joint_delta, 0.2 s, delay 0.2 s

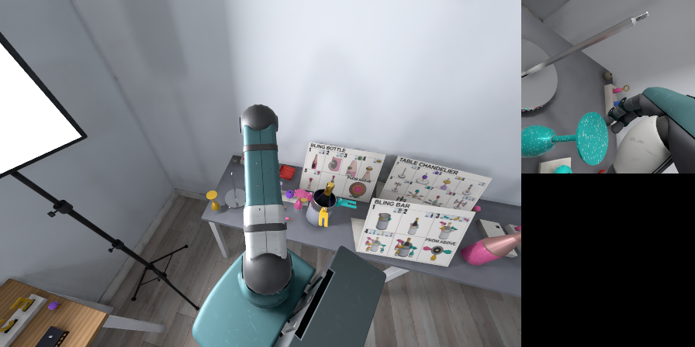R joints 48 52 117 -33 -36, 405 -394 166, -14 -38 -92, 94 -34 0, 71, tips 15 4 124, 24 90 125, 6 90 125. Torso joints 804. Base. Head -52 49. Camera -11 111 993, 41 -52 -75, -78 -62 0

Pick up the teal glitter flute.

R500520492487500500t499500500i500500500m500500500 B500500500
